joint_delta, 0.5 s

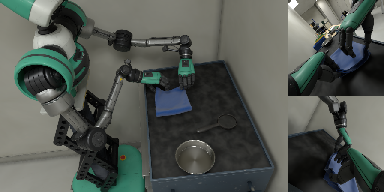R joints 18 17 -58 118 -23 -81 56, 415 23 53, 33 1 -94, 94 7 33, 44, tips 16 16 125, 21 76 125, 4 76 125, -13 76 122, -28 76 109. L joints 50 10 -33 54 79 -86 -79, 523 20 45, -4 -21 -98, 16 96 -22, 0, tips 15 -35 125, 20 -52 126, 3 -48 126, -12 -47 122, -27 -49 109. Torso joints 412. Camera 398 -898 889, -6 72 -69, 99 -4 -13

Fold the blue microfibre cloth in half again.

R499494512503533479483482t499509500i500490500m500490500r500490500l500490500 L500500500500500500500499t501481494i499510496m501505498r500499500l500500500
